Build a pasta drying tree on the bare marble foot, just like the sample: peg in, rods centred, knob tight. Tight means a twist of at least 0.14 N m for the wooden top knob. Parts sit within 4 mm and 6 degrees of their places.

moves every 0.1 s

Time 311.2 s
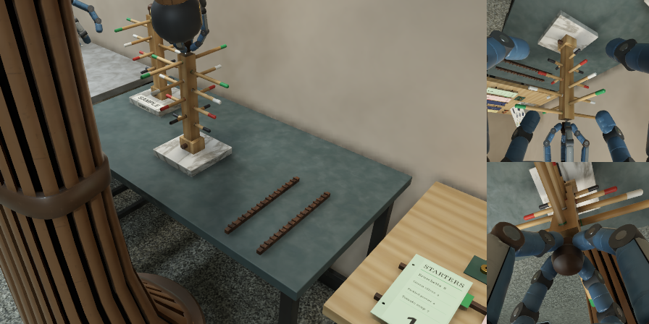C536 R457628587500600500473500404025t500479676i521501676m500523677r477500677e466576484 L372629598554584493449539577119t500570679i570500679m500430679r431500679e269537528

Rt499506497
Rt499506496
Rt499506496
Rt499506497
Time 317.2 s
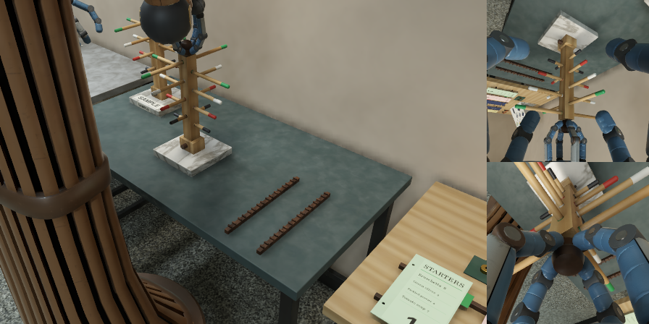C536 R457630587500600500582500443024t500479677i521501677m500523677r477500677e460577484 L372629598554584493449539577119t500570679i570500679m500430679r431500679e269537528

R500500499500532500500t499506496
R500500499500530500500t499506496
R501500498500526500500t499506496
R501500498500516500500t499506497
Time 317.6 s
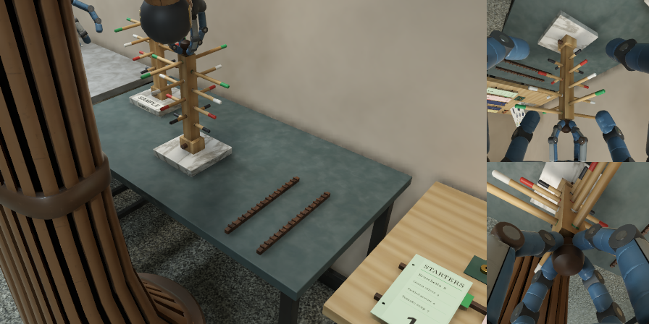C536 R457630587500600500549500413024t500479676i521501677m500523677r477500677e460577484 L372629598554584493449539577119t500570679i570500679m500430679r431500679e269537528

Rt499506497
Rt499506497
Rt499507497
R500500499t499505497i493500496m500494497r508499496
Rt500502499i497500499m500498499r503500499
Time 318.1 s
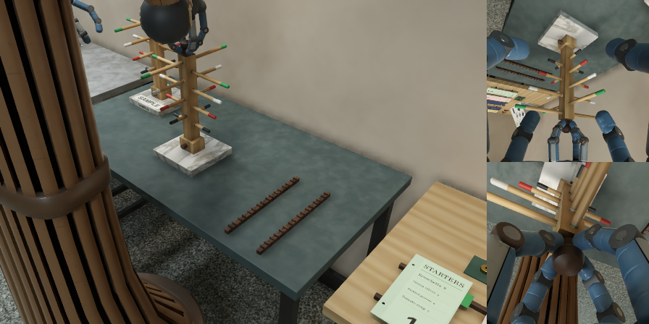C536 R457630587500600500545500411025t500479676i521500677m500523677r477500677e460577484 L372629598554584493449539577119t500570679i570500679m500430679r431500679e269537528

Rt500499500i501500500m500501500r499500500
Rt500499500m500501500r499500500
Rt500498500i502500500m500502500r498500500
Rt500498500i502500500m500502500r498500500
Rt500494500i507500500m500506500r495500500
Rt500492501i509500501m500506501r493500501
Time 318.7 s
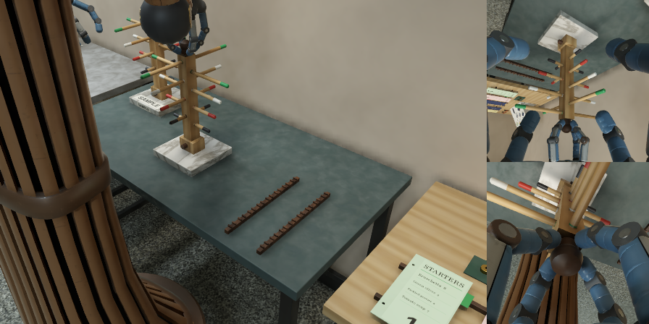C536 R457630587500600500545500411034t500474677i526500677m500528677r473500677e460577484 L372629598554584493449539577119t500570679i570500679m500430679r431500679e269537528

Rt500492501m500506501
Rt500495502i506500502
Rt500497501m500503501r497500501
R500497498500496500500
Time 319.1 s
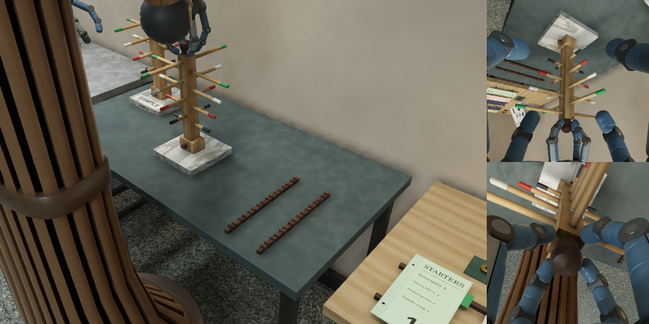C536 R457630587500600500546500411046t500467678i533500679m500533678r467500678e460577484 L372629598554584493449539577119t500570679i570500679m500430679r431500679e269537528

R500494498500492500500
R500492499500488500500
R500491499500484501500
R500494499501479501500
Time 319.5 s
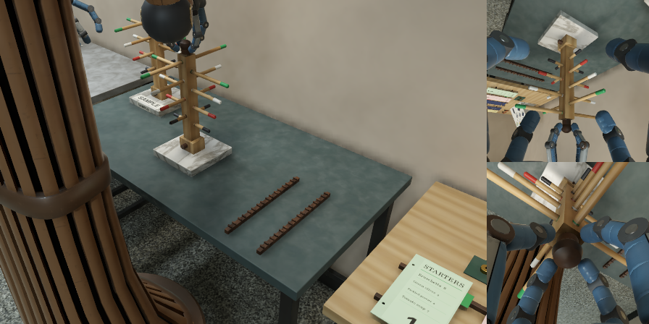C536 R457627587499600500564500423047t500467678i533500679m500533678r467500679e461576485 L372629598554584493449539577119t500570679i570500679m500430679r431500679e269537528

R501498498501474500500
R501499498500466500500
R501499499500459500500
R501500499500455500500
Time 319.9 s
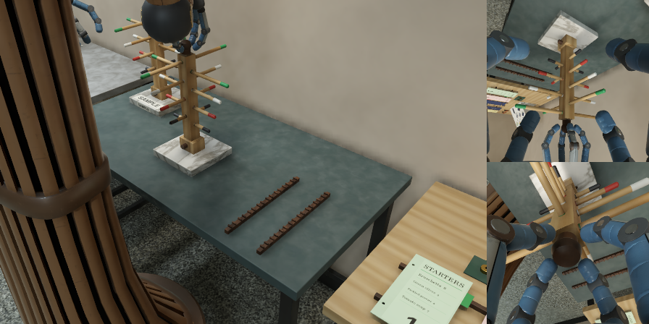C536 R457627587499600500595501468047t500467678i533500679m500533678r467500679e461576485 L372629598554584493449539577119t500570679i570500679m500430679r431500679e269537528

R500500498500454500500
R500499498501454500500
R501499498501454500500
R500499498500454500500
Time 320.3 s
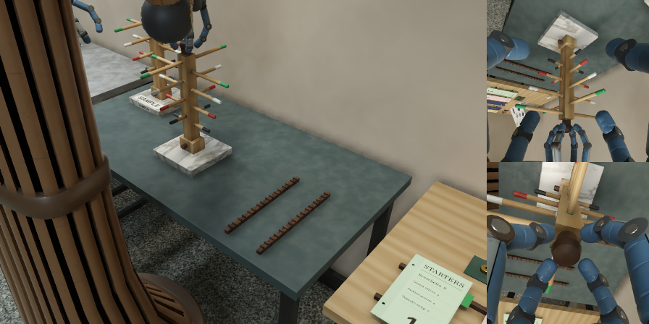C536 R457627587499600500593501538047t500467678i533500679m500533678r467500679e461576484 L372629598554584493449539577119t500570679i570500679m500430679r431500679e269537528

R500499498500454500500
R501500499500454500500
R501500499500454500500
R500499498501454500500
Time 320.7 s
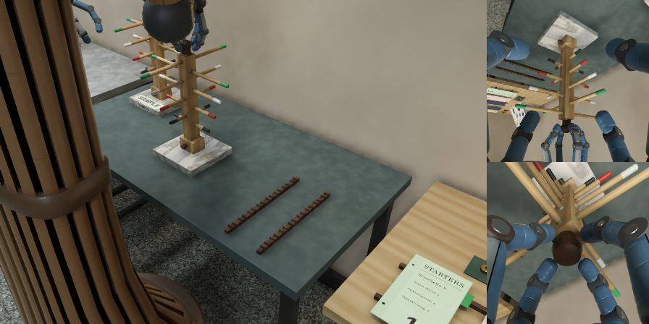C536 R457627587499600500546500589047t500467678i533500679m500533678r467500679e461576485 L372629598554584493449539577119t500570679i570500679m500430679r431500679e269537528

R500499498501454500500
R500500498500454500500
R500500498500454500500
R500499498500454500500
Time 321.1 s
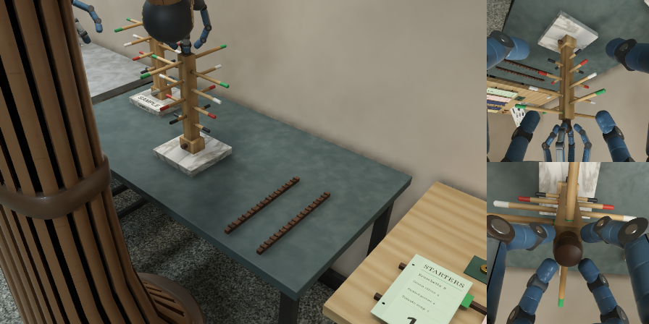C536 R457627587499600500477500597047t500467678i533500679m500533678r467500679e461576485 L372629598554584493449539577119t500570679i570500679m500430679r431500679e269537528

R500499498501454500500
R501500499501454500500
R501500498500454499500
R500499498500454499500
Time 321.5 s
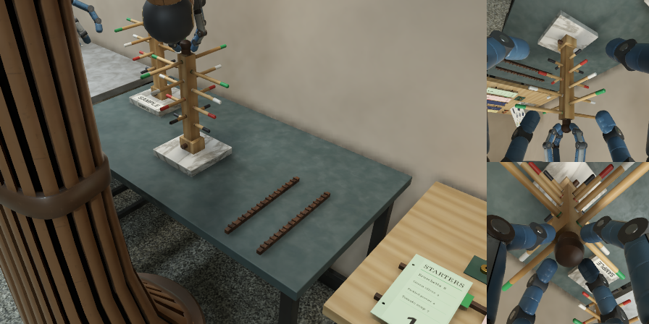C536 R457627587500600500419500559047t500467678i533500679m500533678r467500679e461576485 L372629598554584493449539577119t500570679i570500679m500430679r431500679e269537528

R500499499501454500500e505500501
R501499499501454500500
R502500498500454500500
R500500499500453500500
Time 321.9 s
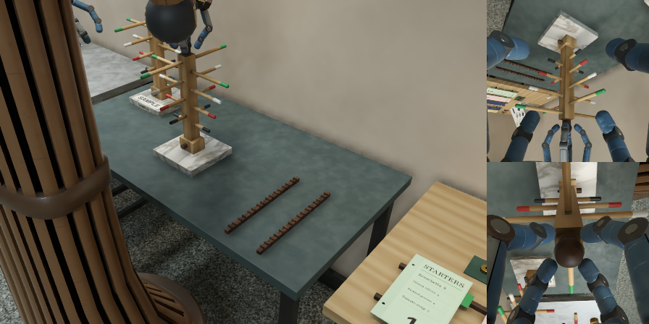C536 R457627587499600500400499492047t500467678i533500679m500533679r467500679e463576485 L372629598554584493449539577119t500570679i570500679m500430679r431500679e269537528

R500499499500453500500
R500499499501453500500
R500499498501453500500
R500500498500453500500
